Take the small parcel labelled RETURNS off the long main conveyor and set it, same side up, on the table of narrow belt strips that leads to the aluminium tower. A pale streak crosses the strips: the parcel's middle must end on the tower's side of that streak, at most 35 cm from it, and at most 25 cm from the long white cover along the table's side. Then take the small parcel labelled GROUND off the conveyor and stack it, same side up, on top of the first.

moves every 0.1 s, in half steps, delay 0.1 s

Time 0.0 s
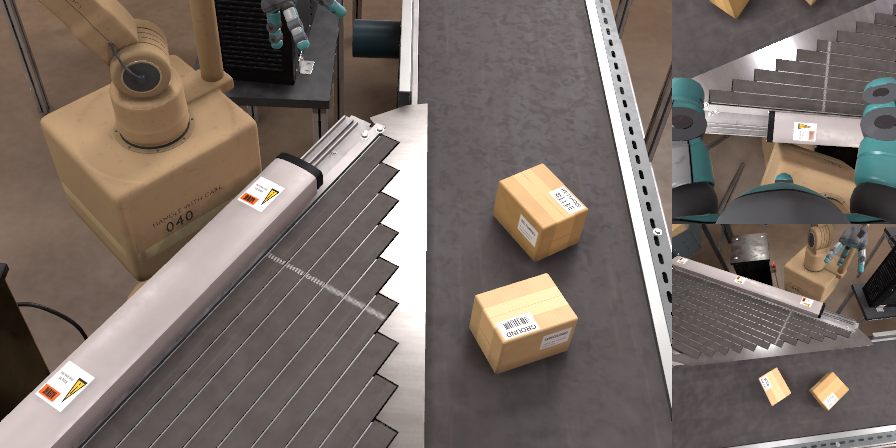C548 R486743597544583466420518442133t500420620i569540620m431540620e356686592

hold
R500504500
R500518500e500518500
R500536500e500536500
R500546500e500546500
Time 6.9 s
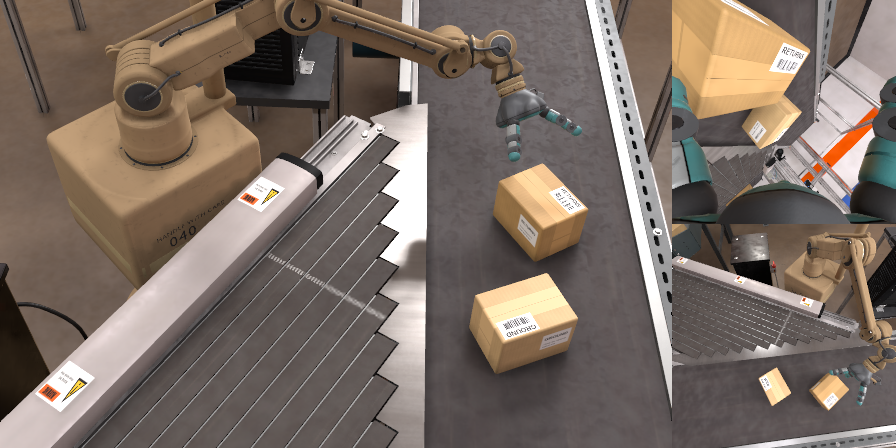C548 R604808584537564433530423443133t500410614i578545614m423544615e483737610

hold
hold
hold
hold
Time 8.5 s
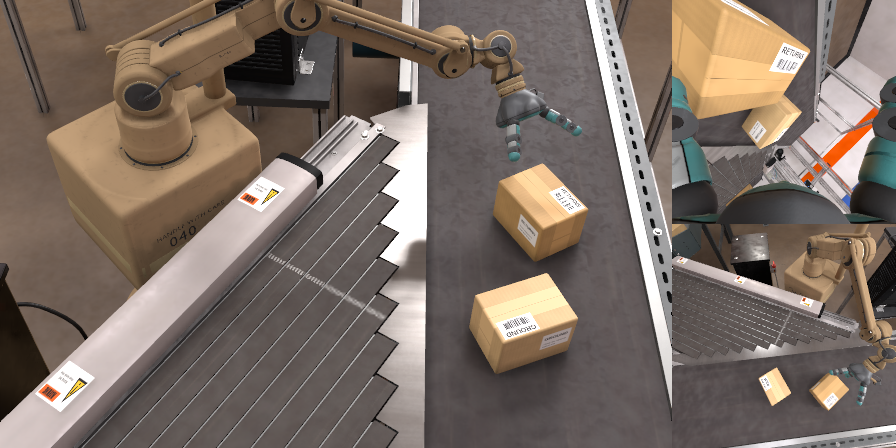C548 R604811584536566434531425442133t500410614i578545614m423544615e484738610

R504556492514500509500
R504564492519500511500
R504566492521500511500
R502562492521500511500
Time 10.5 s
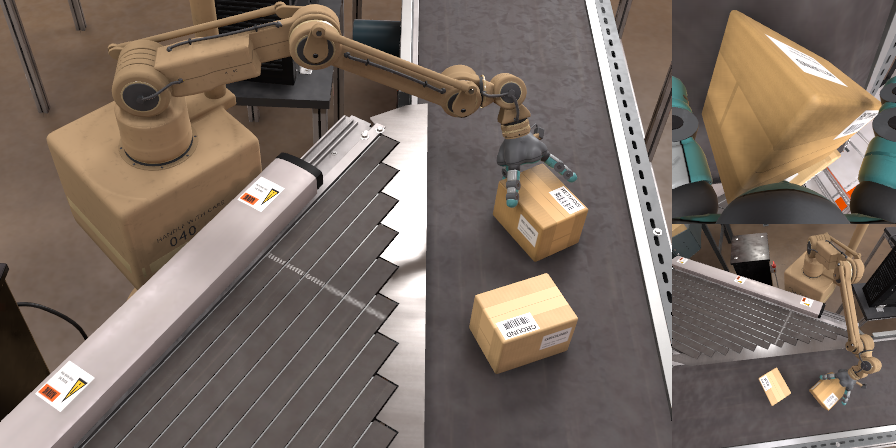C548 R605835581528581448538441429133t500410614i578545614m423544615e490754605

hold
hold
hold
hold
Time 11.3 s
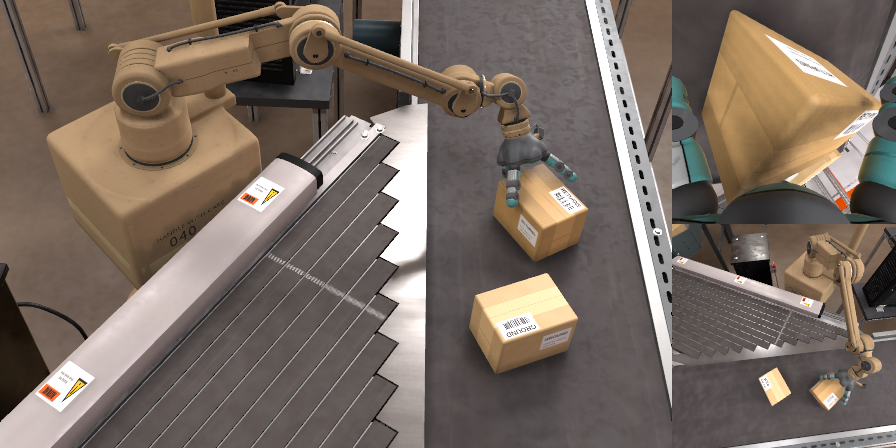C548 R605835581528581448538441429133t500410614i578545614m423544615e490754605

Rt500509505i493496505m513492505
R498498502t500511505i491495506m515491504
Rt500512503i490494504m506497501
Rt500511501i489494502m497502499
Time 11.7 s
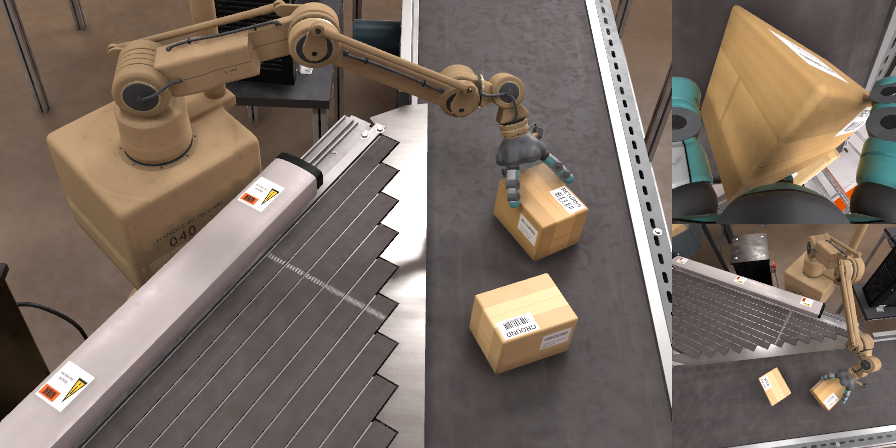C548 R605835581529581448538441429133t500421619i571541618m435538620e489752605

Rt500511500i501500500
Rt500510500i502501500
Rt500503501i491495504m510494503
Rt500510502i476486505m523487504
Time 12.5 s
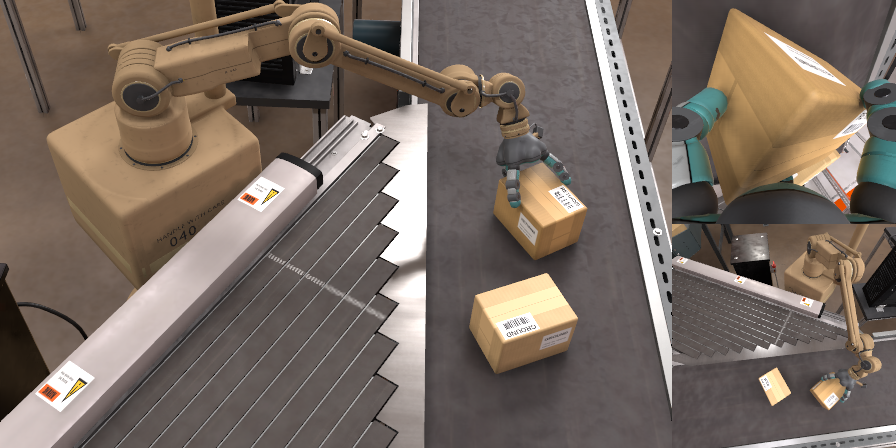C548 R605835581528581449539441429122t500438621i566538620m435537620e489753605

hold
hold
R500500500m534481501
hold
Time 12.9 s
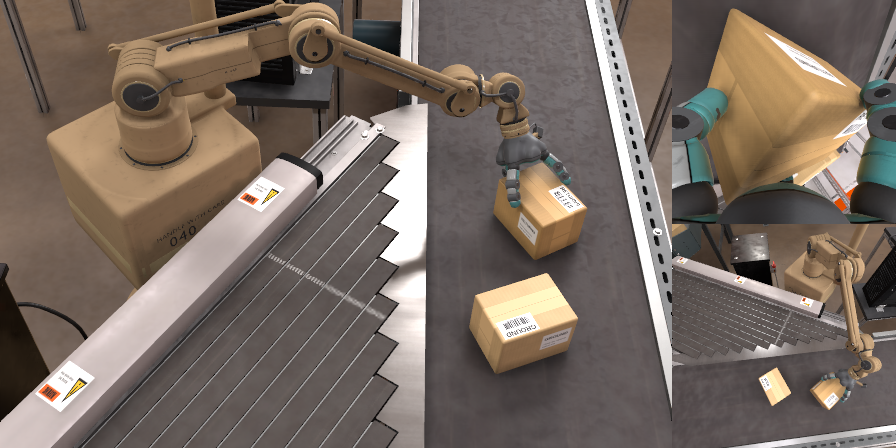C548 R605835581528581448539441429121t500438621i566538620m435537620e490753605

hold
hold
hold
R500498500
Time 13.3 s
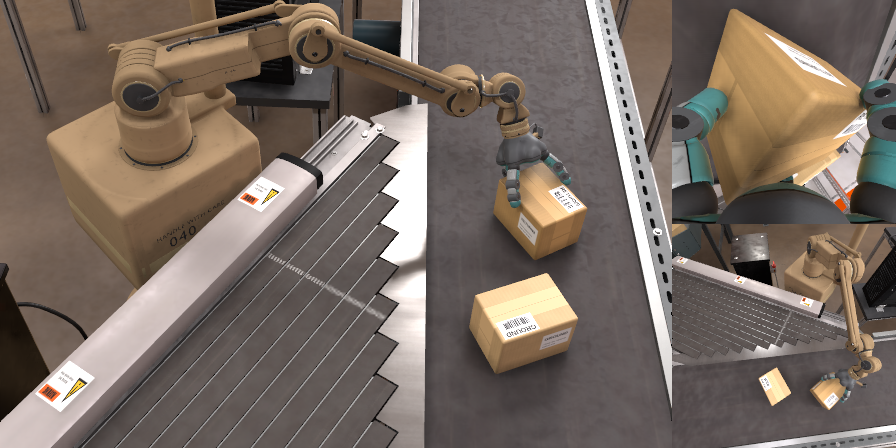C548 R605835581528581449539441429121t500438621i566538620m435537620e490753605

R500494500
R498490500
R498488500
R496484500t500513500i465481502m534482501
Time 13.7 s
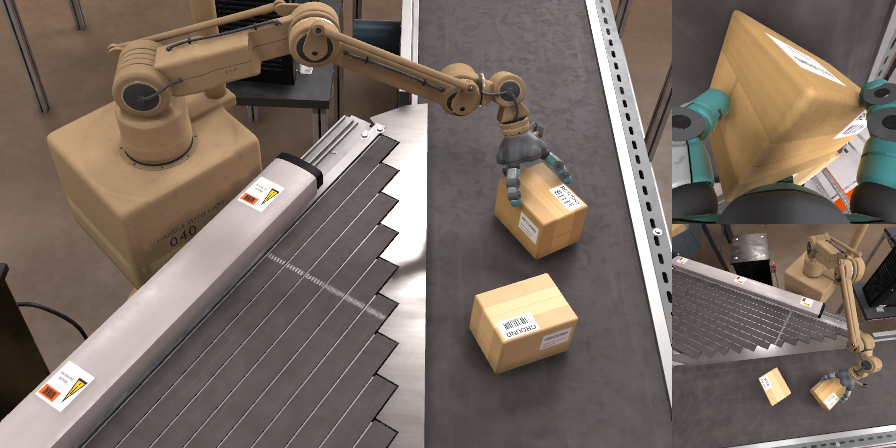C548 R605833582528581449539441429119t500441622i566538620m435537620e489752605

R496478500i465481502m534482501
R492472500i465481502m534482501
R492468500i465482502m534482501
R492468502i464482502m534482501
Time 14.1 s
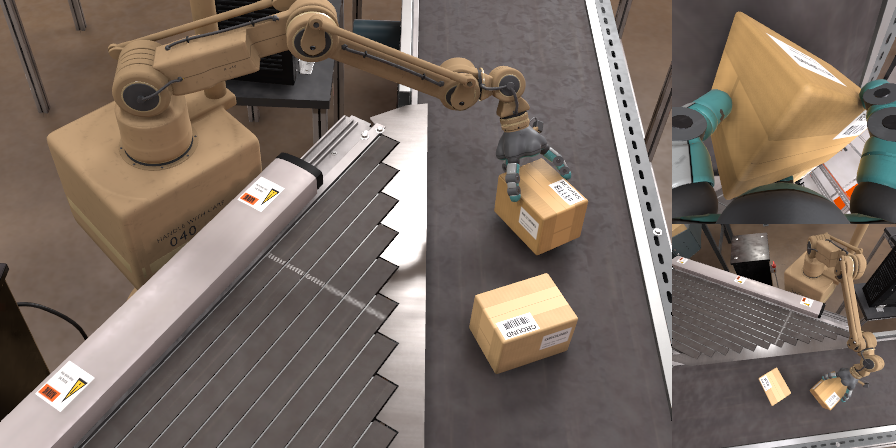C548 R604829582528581448539441429119t500441622i566538620m435537620e488748605

R492468502i464482502m535482501
R494480500i464482502m535483501
R496490500i464482502m535483501
Ri464483502m535483501
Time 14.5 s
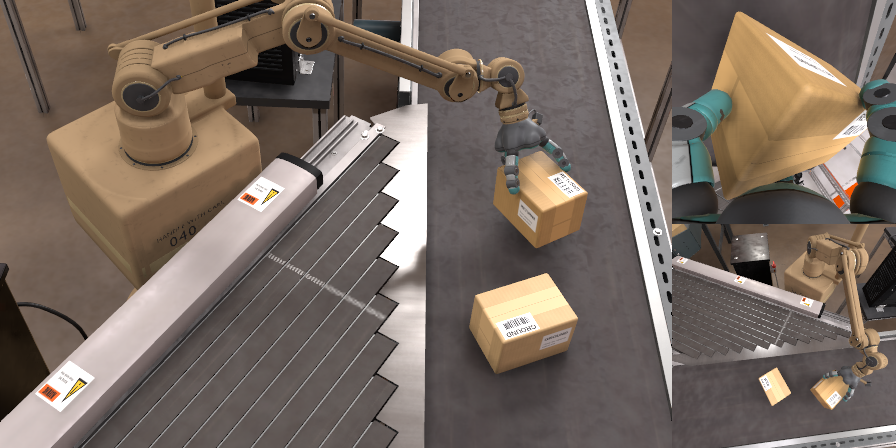C548 R603825582528581448539441429119t500441622i566538620m435537620e487744606

Ri464483502m535483501
R498498500t500509500i472487504m527487503
Rt500503500i491496503m509496503
R500496500t500499500i500500501m500500501
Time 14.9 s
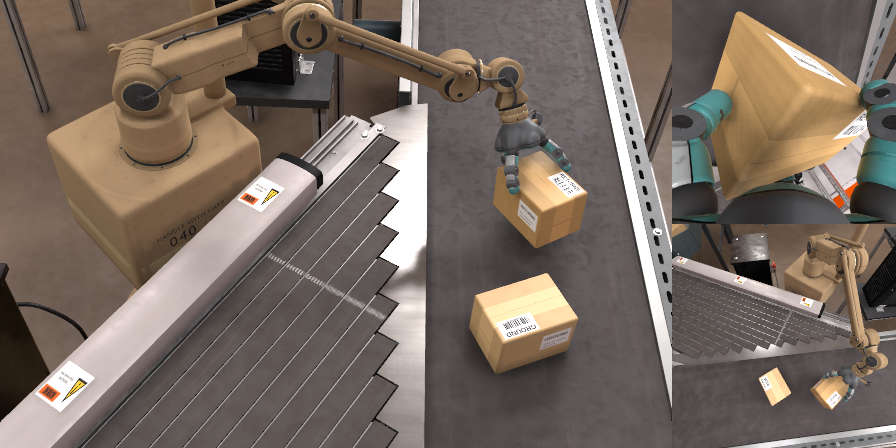C548 R603825582528581448539441429121t500441622i567539619m434538620e487744606

Ri500500501m500500501
R498494500t500499500i500500501m500500501
R498494500t500499500
Rt500488500i503502499m496502499
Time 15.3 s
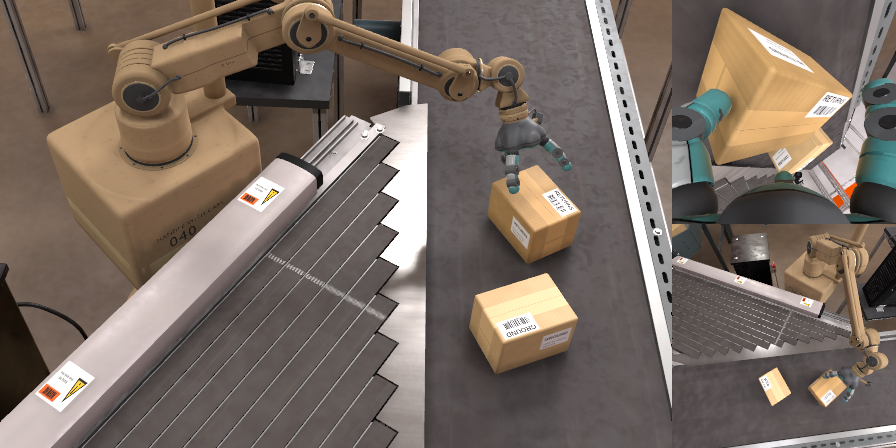C548 R603824582528580448539441429123t500439622i568539620m433539620e487744606

Rt500482499i506503496m493504496
Rt500480496i508505494m491505494
Rt500483494i510506493m490506493
Rt500486493i510506493m490506493
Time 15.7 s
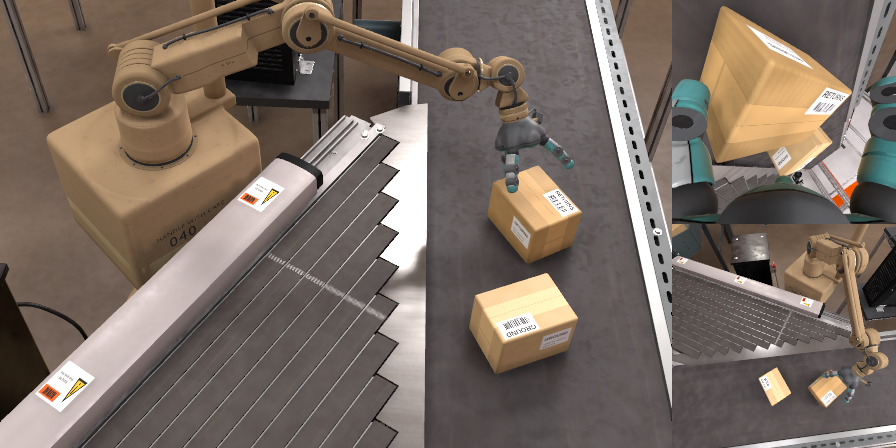C548 R603824582528580448539441430133t500419619i575544615m425543616e487744606

Ri506503495m494504495
Ri501501498m498501498
Ri499499500m501500500
Ri499499500m501499501
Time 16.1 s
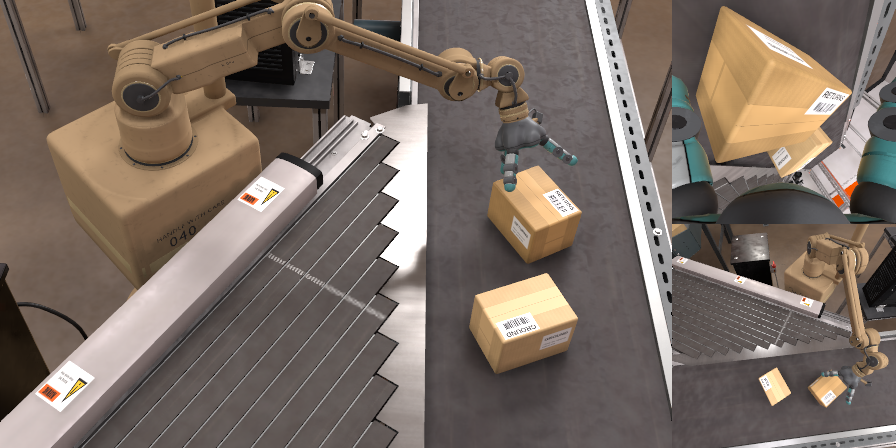C548 R603824582528580448539441430133t500410614i579546613m420546612e487744606

Ri499500500m502499501
hold
hold
hold
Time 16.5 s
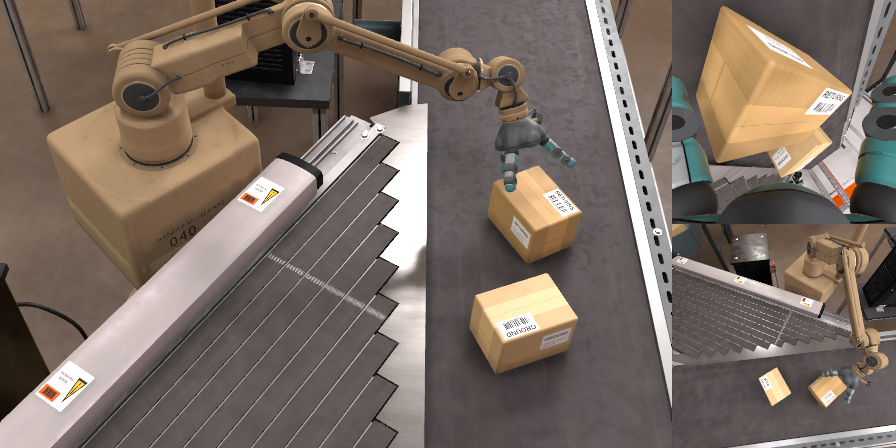C548 R603824582528580448539441429133t500410614i576544616m422545613e487744606

hold
hold
hold
hold
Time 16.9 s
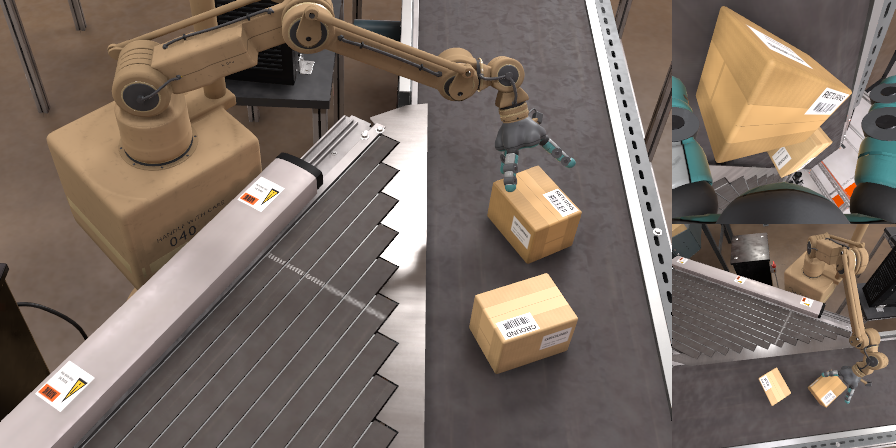C548 R603824582528580448539441430133t500410614i576544616m423545613e487744606

hold
hold
hold
hold
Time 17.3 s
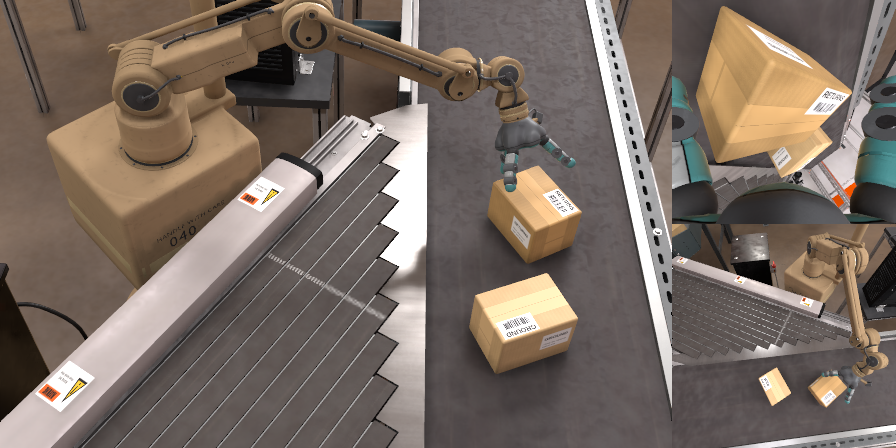C548 R603824582528580448539441429133t500410614i576544616m423545613e487744606

hold
hold
hold
hold
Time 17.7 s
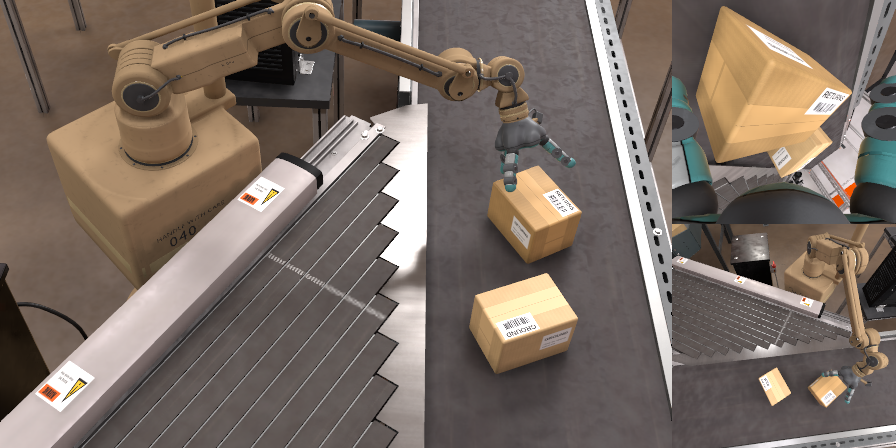C548 R603824582528580448539441429133t500410614i576544616m423545613e487744606

hold
hold
hold
hold
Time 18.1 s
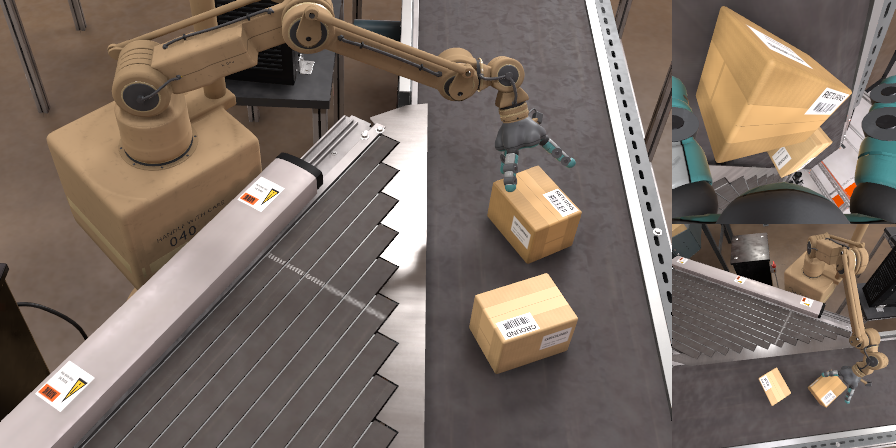C548 R603824582528580448539441430133t500410614i576544616m423545613e487744606

hold
hold
hold
R494514496500502500500
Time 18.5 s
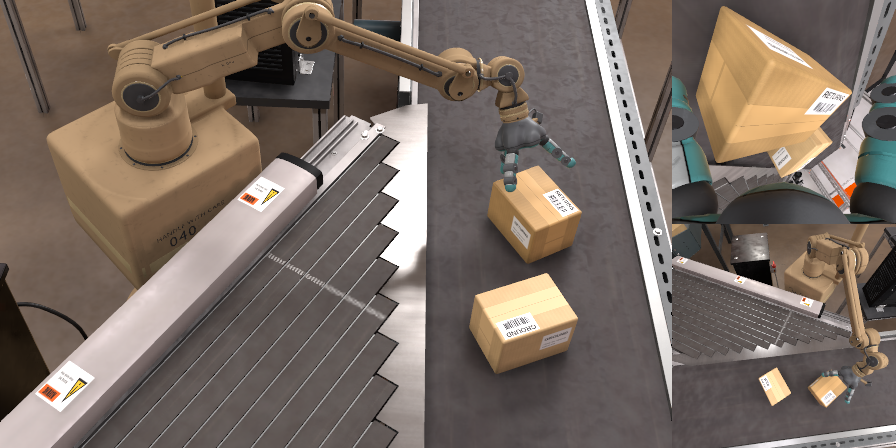C548 R603824582528580448539441430133t500410614i576544616m423545613e487744606

R492532492502504500500i502501498
R494540492502504500500
R496538494
R498530498500502500500
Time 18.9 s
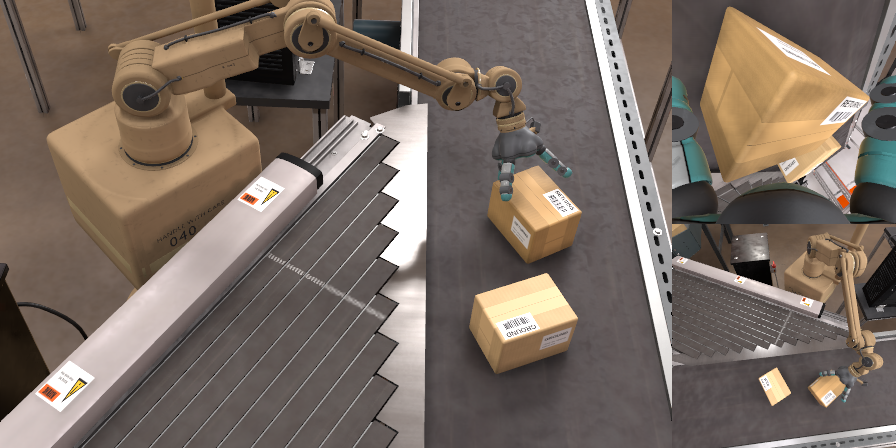C548 R602832580527581448537441428133t500410614i575544616m422545613e488747605

R500520498
R500510498
hold
hold
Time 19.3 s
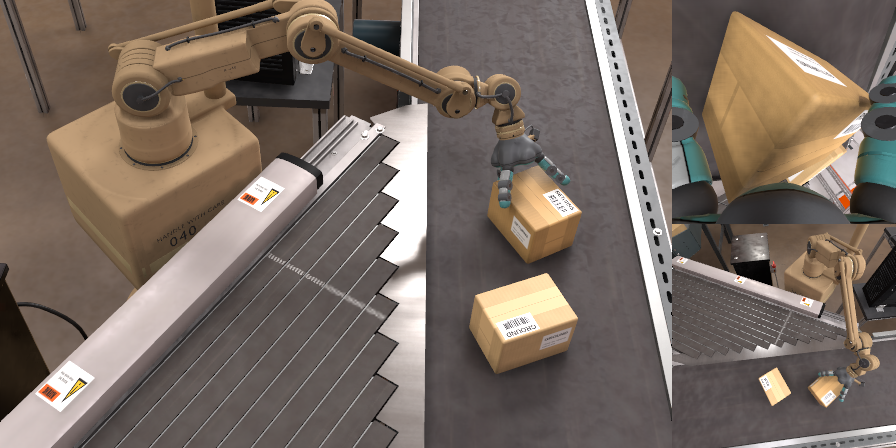C548 R602835580527581448537441428133t500410614i575543616m422545613e489750605

hold
hold
hold
hold
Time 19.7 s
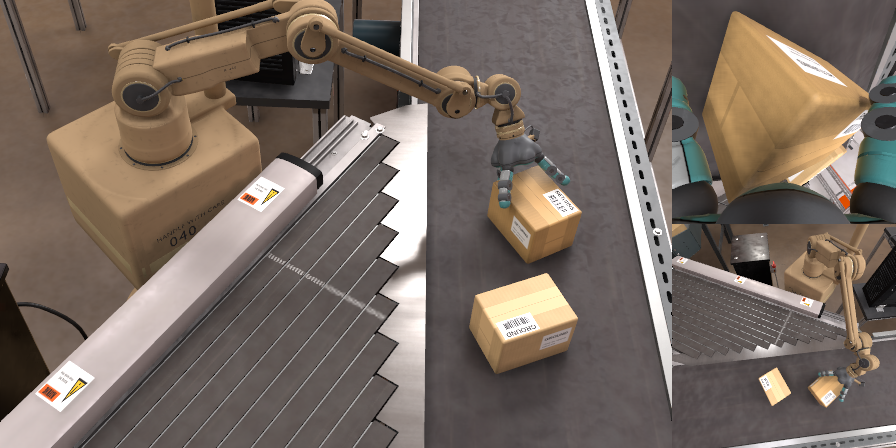C548 R602835580527581448537441428133t500410614i575543616m422545613e489750605

hold
hold
hold
hold
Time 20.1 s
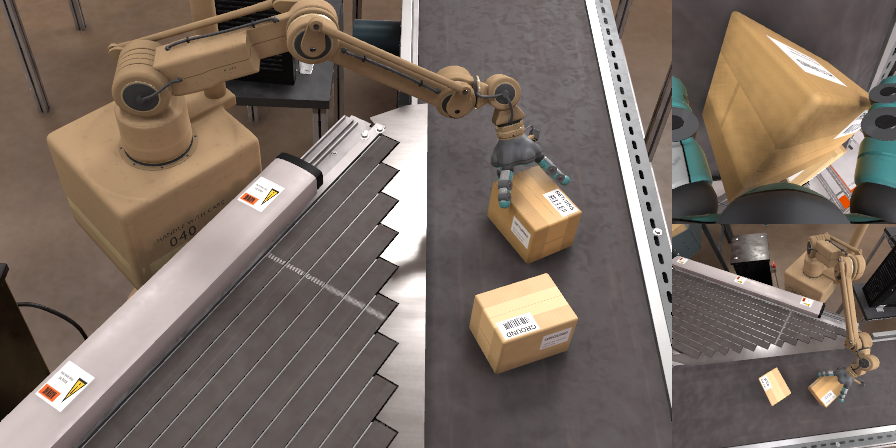C548 R602835580527581448537441428133t500410614i575543616m422545613e489750605

hold
hold
hold
R498500502t500503502i494497503
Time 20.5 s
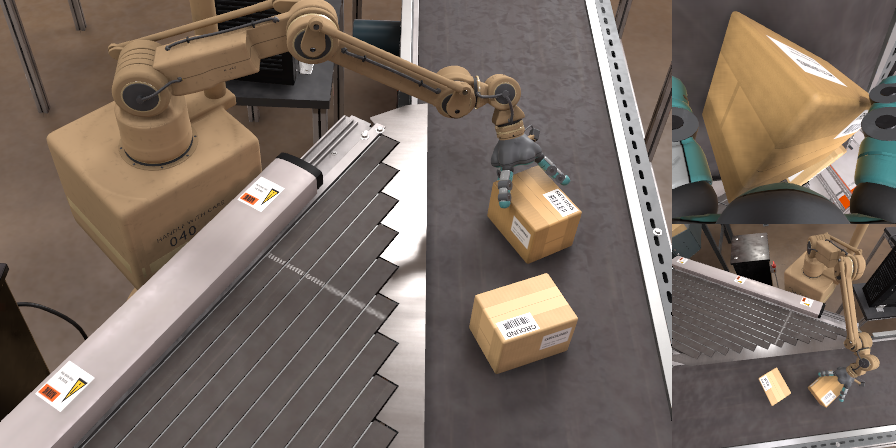C548 R602835580527581448537441428133t500410614i575543616m422545613e489750605

Rt500507504i490494504m503499503
R500500500t500509506i488493503m506497505
Rt500511504i497498501m508495506
Rt500511502i502501500m510494505
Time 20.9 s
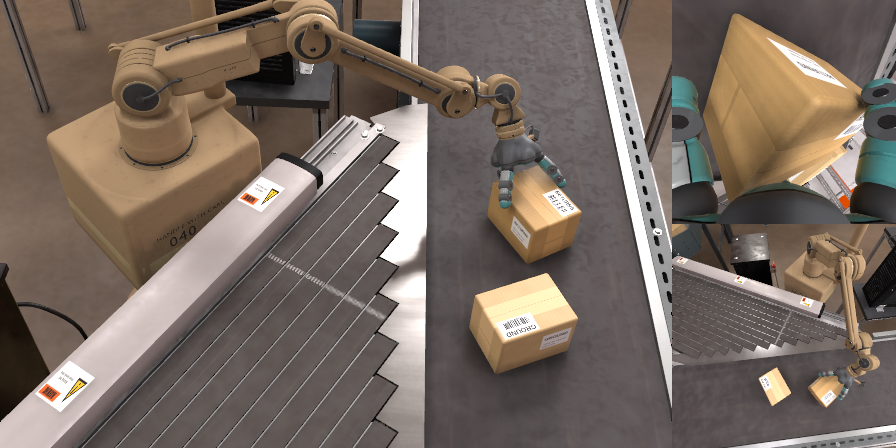C548 R602835580527581448537441428133t500419619i566538620m426543617e489750605

R498498500t500512501m511494503
Rt500511500m499500500
Rt500505500i496498501m504498502
Rt500504502i486492506m513492506
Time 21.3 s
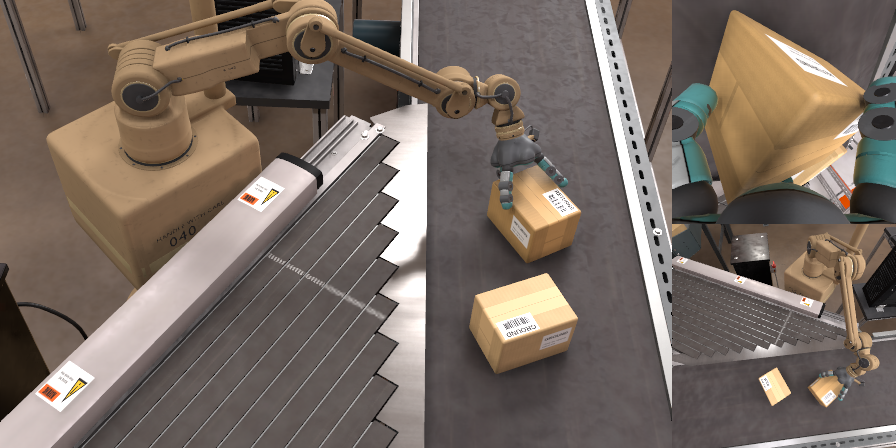C548 R602835580527581448536441428133t500432620i570541619m429541618e489750605

Rt500500502i489494505m512493505
Ri490494504m512493505
Rt500501501i490494504m512493504
Rt500502500i488493504m513492504
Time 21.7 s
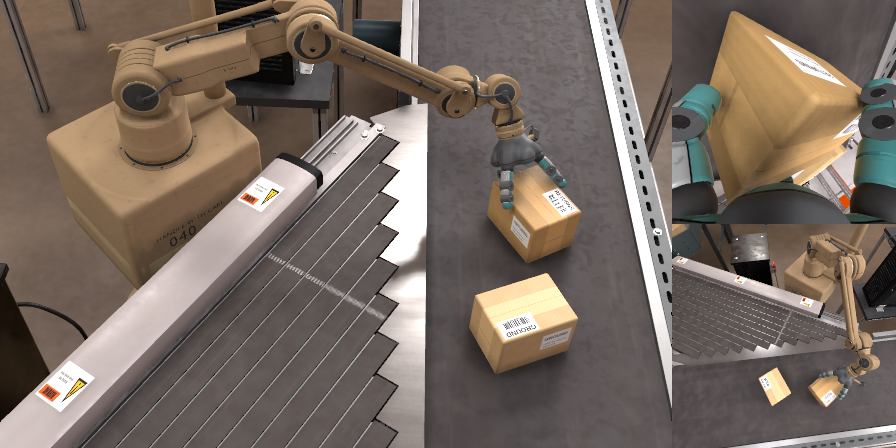C548 R602835580527581448536441428129t500432622i568539621m432539620e489750605

Rt500503500i488493504m514492504
Rt500503501i487492505m515491505
Rt500503501i486492505m516491505
Rt500503500i484491505m517490505
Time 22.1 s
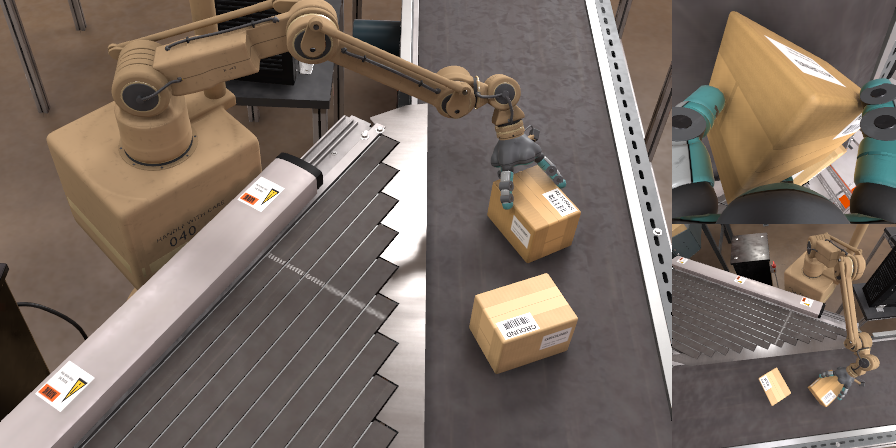C548 R602835580527581448536441428126t500436623i567539621m432539620e489750605

Rt500503500i483490505m518489505
Rt500504500i482490505m519489505
Ri481489505m521488505
Rt500505500i480489505m522487505
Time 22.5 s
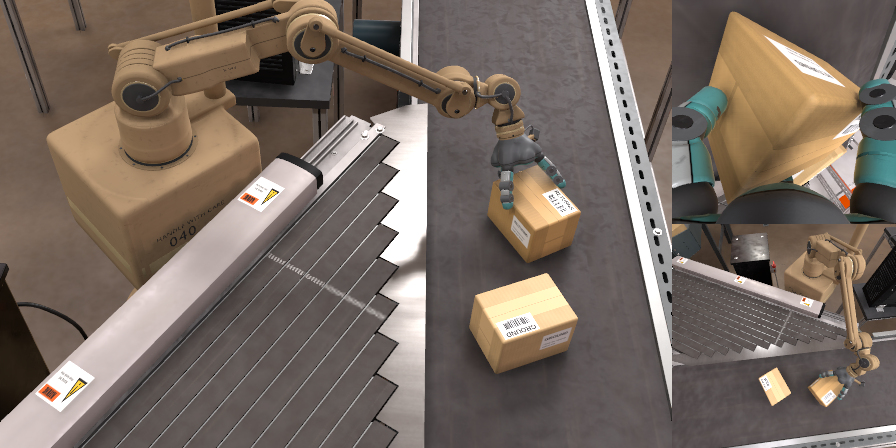C548 R602835580527581448536441428124t500437622i566538621m433539620e489750605

Ri479488505m523487505
R500498502t500506500i478488505m524486505
R500496502t500506501i477487505m525486505
R500492500t500507501i476487505m526485505
